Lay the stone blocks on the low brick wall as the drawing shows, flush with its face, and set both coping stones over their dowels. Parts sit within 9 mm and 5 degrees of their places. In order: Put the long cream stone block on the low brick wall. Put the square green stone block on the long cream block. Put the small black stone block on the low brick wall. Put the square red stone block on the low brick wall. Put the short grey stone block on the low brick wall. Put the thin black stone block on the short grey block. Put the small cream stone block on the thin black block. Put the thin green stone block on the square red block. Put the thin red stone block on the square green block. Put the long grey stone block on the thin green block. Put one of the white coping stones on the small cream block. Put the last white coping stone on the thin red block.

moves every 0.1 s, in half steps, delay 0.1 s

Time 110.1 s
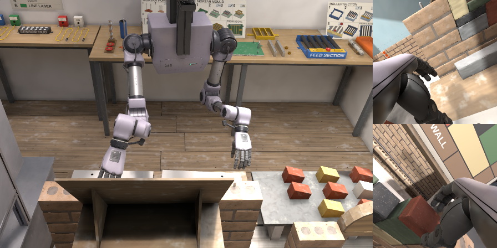C539 R441738460470595491506493400056t514509625i523580626m505580625r486580622l466574610e453739554 L566783533484596476491523597085t515503625i525403626m505403626r485403622l462406607e541764639

R569492585506492472500t501493500i501510500m500511500r499511500l497515498 L450524410510518525500
R572518583507492469500t501492500i501510500m500511500r499511500l497512497 L449524411508518524500
R571534579508492467500m500507500r499507500 L448526409508518524500
R568554571508492465500r500503500 L448526409510520525500
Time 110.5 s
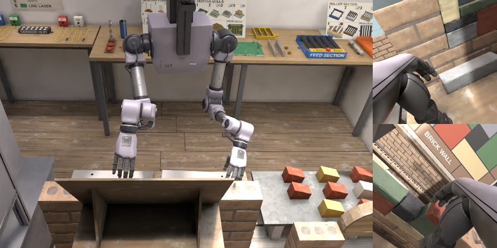C539 R456736476488599493510494401078t515500625i525593626m505593626r485594622l463592608e460744561 L554788515465593486501515599085t515503625i525403626m505403626r485403622l462406607e544763619

R564568564507490464500 L449528411510520525500
R561582550507490462500 L452532415508518524500
R558592540507490462500 L454536420507516522500
R554596526508492467500 L465534438505510515500
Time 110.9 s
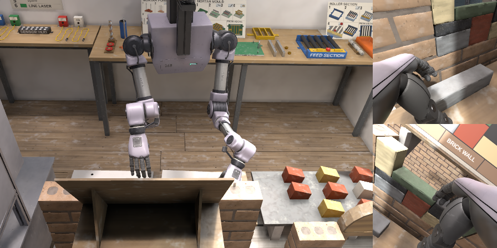C539 R470749489513599496515495401085t515497625i525596626m505596625r485597622l462595607e463753576 L543794497448586499513509599085t515503625i525403626m505403626r485403622l462406607e549756599

R556600516506492466500 L477528458504504508500
R557604508505492468500 L490518480
R557606501505494470500 L496508494500500500500
R558602491506494472500 L500502500
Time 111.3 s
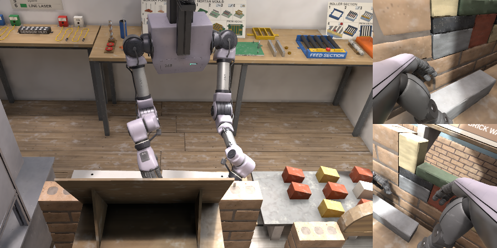C539 R482768493535594502520495402085t515497625i525596626m505597625r485597622l462595607e460759588 L537799488442581505518507598085t515503625i525403626m505403626r485403622l462406607e552748586

R560604486506494472500
R556598480502496475500
R554594479501496479500
R546574478501498485500
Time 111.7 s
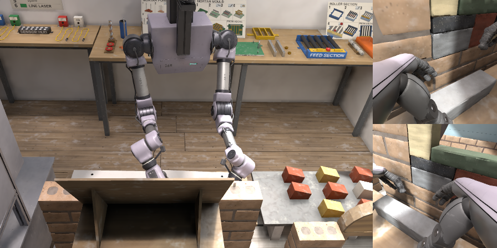C539 R495788490551586507523494403085t515497625i525596626m505597625r485597622l462595607e459760590 L537799488443582505518507598085t515503625i525403626m505403626r485403622l462406607e552748586

R535554481501500492500
R519528488499500496500
hold
R500504500
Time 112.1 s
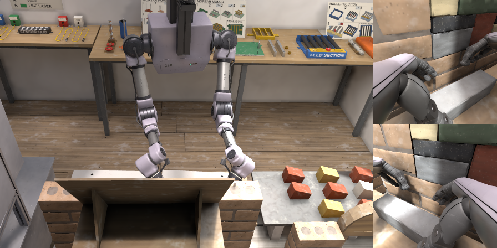C539 R503799487557581509524493403085t515497625i525596626m505597625r485597622l462595607e460759586 L537799488443582505518507598085t515503625i525403626m505403626r485403622l462406607e552748586

hold
R500504500t500501500m500499500r500498500l500499501 L500504500m500501500l500502501
R499520502t500505500i500496500m500495500r500495500l501496502 L502520501t500496500i500503500m500504500r500504500l501505502
R499538502t500508500i499493500m500492500r501492500l501493503 L504540501t500493500i499507500m500508500r501507500l502508502
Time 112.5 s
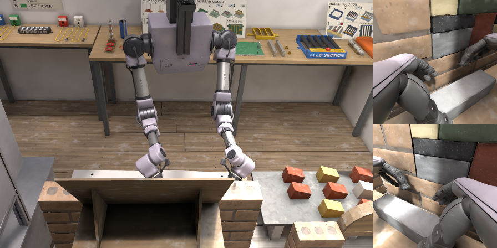C539 R503800486557581508524493403084t515497625i525596626m505596625r485597622l462595607e460759586 L537800488443582505518507598085t515503625i525403626m505403626r485403622l462406607e552748586

R499550502t500510500i499490500m500489500r501490500l502492502 L504552501t500490500i499510500m500510500r501510500l502510501
R500548500499500502500t500511500i499490500m500489500r501489500l502490501 L502548501t500490500i499509500m500511500r501511500l502510500
R500538500t500510500i499490500m500489500r501489500l502491500 L500536500t500490500i499509500m500511500r501511500l502509500
R500522500t500510500i499490500m500489500r501489500l501493499 L500524500500498500500t500491500i499509500m500511500r501511500l502509500
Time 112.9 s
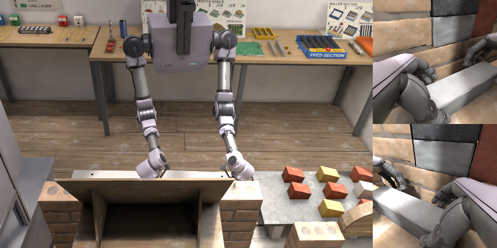C539 R503809487557582508524493403063t515508625i524586626m505585626r486585622l464584611e459759585 L537809488442582505518507598065t515494625i524413626m505414626r486413622l465418609e554746584

R499510502t500504500i500501500m500489500r501489500l501494499 L500510500t500491499i499510499m500511499r501511500l502510500
R499506502i500498499m500499499r500497500l500498500 Lt500503500i500497500r501511499l501504500
Rt500519498i499492499m500497499 Lt500488499i500503499m500502499r500501499l499497500
Rt501532493i499484498m500494497r500502500 Lt501474496i499510499m500505498r500497500
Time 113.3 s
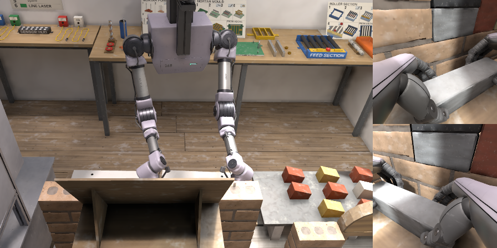C539 R502811486557582508524493403055t516511625i524583626m505578626r487574622l466576609e459758585 L537812488442581504517507598054t515490625i524418626m505423626r487426622l467429609e554745583

Rt502536491i499482498m500491498r500499500 Lt502462491i499518497m500508497
Rt502536490i498479497m500487497r500495499 Lt502466492r500503499
Ri498478496m500486497l501497500 Lt502464491i498521497m500515497r500505499l500502500
Rr500494499 Li498522497l501503500
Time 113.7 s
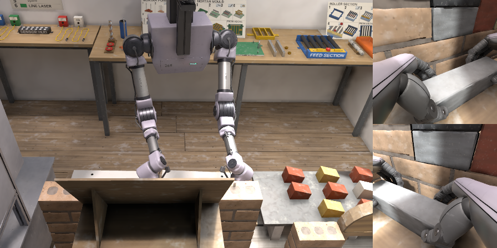C539 R502812487557582508524493403051t516515624i524583625m505579625r487576622l466577610e459758585 L537812488442582504517507598051t516486624i524418625m505421625r487424622l466424609e554746583

Rt501535490
R500498500 Lt502464490
R501488503 L499490502
R501474504500498500500 L501474504
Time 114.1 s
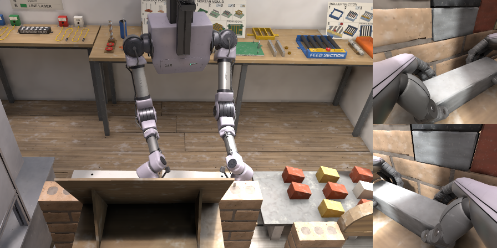C539 R502812487557582508524493403051t516514624i524582625m505578625r487575622l466574610e459758585 L537812488442582504517507598051t516487625i524419626m505422626r487425622l466427609e554746583

R501452509 L500452511
R502430507498496499500 L502430513497498501500
R503410510498492499500 L505406517497496501500
R502394513500490500500 L505396523500494500500
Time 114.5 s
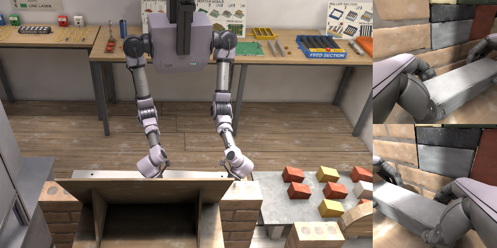C539 R503803490557582509525493403051t515514624i524581625m505578625r487575622l466574610e460759588 L537803492442582503515507599051t515487625i524419626m505422626r487425622l467427609e552751589

R503386514500490500500 L507388522500496500500
R505386508500492500500 L509386516500496500500
R508388501501492498500 L510386508500496500500
R510382495 L511384504
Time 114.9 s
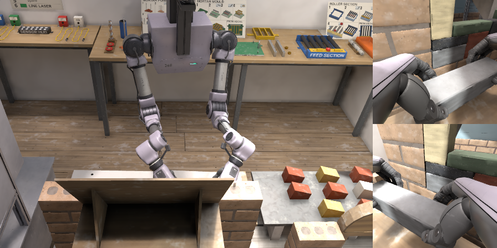C539 R504782493556582511529493405051t515514624i524581625m505578625r487575622l466574610e463759590 L538782497442582500510507599051t515487625i524419626m505422626r487425622l467427609e547755596

R509382493500492500500 L511384500499498502500
R510384491500492500500 L511384498499498502500
R510382489498492499500 L512382496500498500500
R509384486498492499500 L511384493500496500500
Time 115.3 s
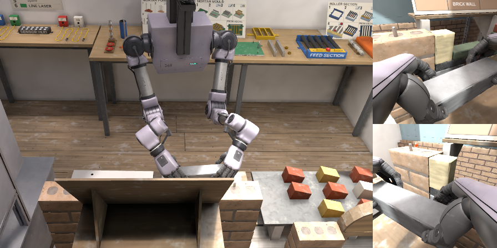C539 R506760493556582514533494406051t515513624i524581625m505578625r487575622l466574610e468756584 L540760498442581498507507600051t515487625i524419626m505422626r487425622l467427609e545753594

R509386482500490500500 L512386491498496499500
R509388480500490500500 L510388489498496499500
R507398479500492500500 L509398486500496500500
R507414481501492498500 L509414486
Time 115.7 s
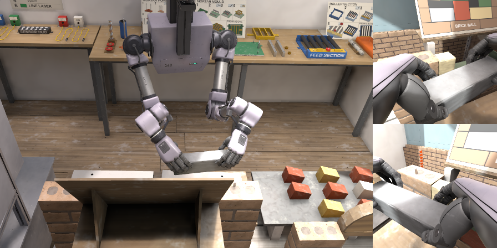C539 R508736490555582516537494407051t515513624i524581625m505578625r487575622l466574610e472747569 L542736496443582495501507600051t515487625i524419626m505422626r487425622l467427609e545746584

R504436484 L506436489500500500500
R502454490 L505454493
R500472494 L502472494
R499486496498498499500
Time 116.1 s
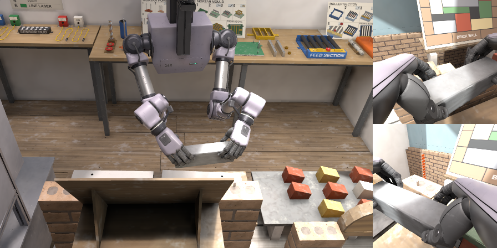C539 R508727489555582518539494408051t515513624i524581625m505578625r487575622l466574610e472742564 L542727495443582495500507600051t515487625i524419626m505422626r487425622l467427609e546742579

hold
hold
B500499499
B497491490
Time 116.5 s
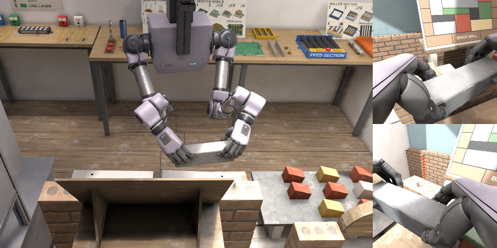C539 R508727489555582517539493408051t515513624i524581625m505578625r487575622l466574610e472742564 L542727495443582495501507600051t515487625i524419626m505422626r487425622l467427609e546742579

B491477473
B485463457
B482457450
B483459453
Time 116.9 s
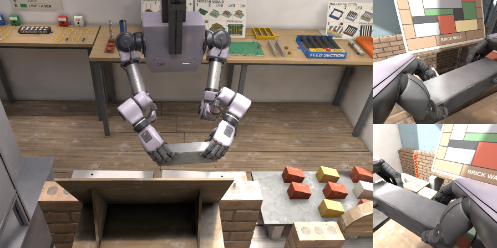C539 R485727490556582513531493405051t515513624i524581625m505578625r487575622l466574610e460742567 L520727494442582500509507599051t515487625i524419626m505422626r487425622l467427609e535742577

B488471466
hold
R510492495
Rt503537490i499480497m500488497 L515490495
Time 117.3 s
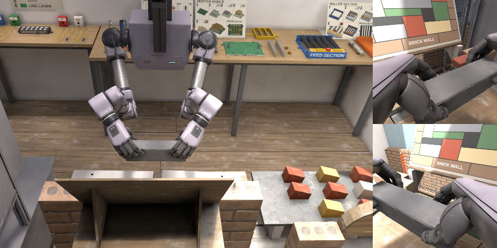C539 R461727494557582508523493403051t515513624i524581625m505578625r487574622l466574610e439742574 L496727495442581504517507598051t515487625i524419626m505422626r487425622l467427609e514742576

hold
hold
hold
hold
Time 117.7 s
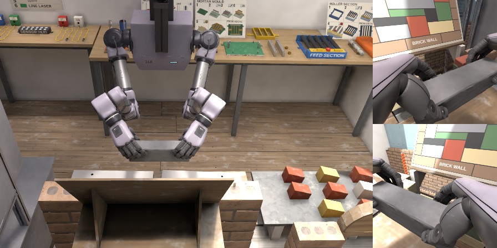C539 R463727494557582508524493403051t515513624i524581625m505578625r487575622l466574610e440742573 L498727495442582504517507598051t515487625i524419626m505422626r487425622l467427609e516742576

R500492494500500500500 L504492495500500500500
R497490484 L502490484
R497488467 L501488468
R499482444 L503482444t504463490i499520496
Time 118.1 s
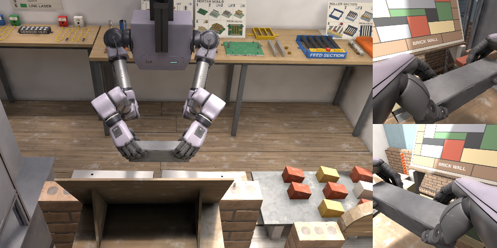C539 R463727492557582508523494403051t515513624i524581625m505578625r487575622l466574610e440742573 L498727493442582504516507598051t515487625i524419626m505422626r487425622l467427609e516741576

R500480423 L504480423
R500480404498500499500 L505480404498502499500
R500486394 L504484393
R502492401 L505492398
